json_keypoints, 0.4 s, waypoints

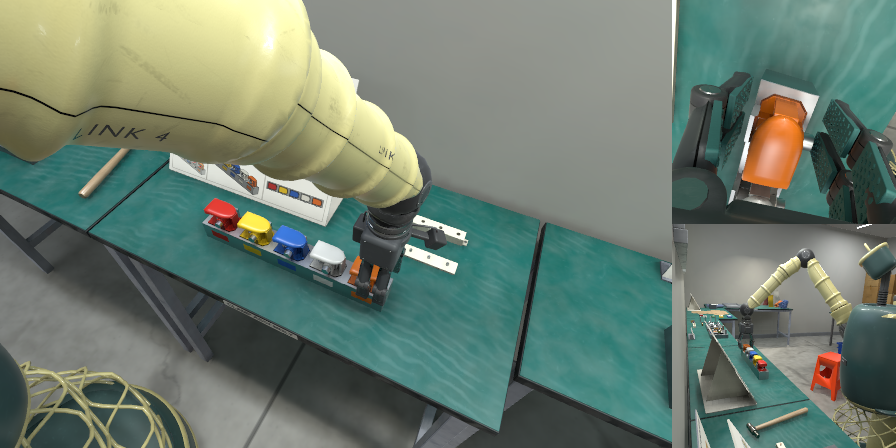R 691 -396 71, 0 0 -100, -96 -27 0, 60. Base. Camera 377 -571 637, 48 42 -77, 67 -74 1
{"arm": {"points": [690.2, -396.0, 191.5, 729.2, -385.3, 71.6, 652.3, -407.1, 71.3]}, "base": [0.0, 0.0, 0.000]}

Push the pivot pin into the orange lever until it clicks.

{"arm": {"points": [691.4, -395.7, 191.6, 730.3, -384.4, 71.5, 651.7, -407.8, 71.8]}, "base": [-0.1, 0.0, -0.001]}
